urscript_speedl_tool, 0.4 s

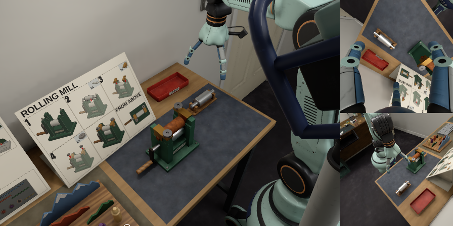R 139 544 754, 0 100 0, -59 0 -81, 142, tips 0 -82 147, 71 41 147, -71 41 147. Base. Camera 820, 0 73 69, 100 0 0

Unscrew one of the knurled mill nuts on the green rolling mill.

speedl(in_tool([0.006, 0.119, 0.001, 0.00, 0.00, 1.82]), a=5)
rq_move(40)
set_thumb([0.000, 0.037, 0.000])
set_index([-0.035, -0.020, 0.000])
set_middle([0.035, -0.020, 0.000])
set_base([0.001, 0.001, 0.000])
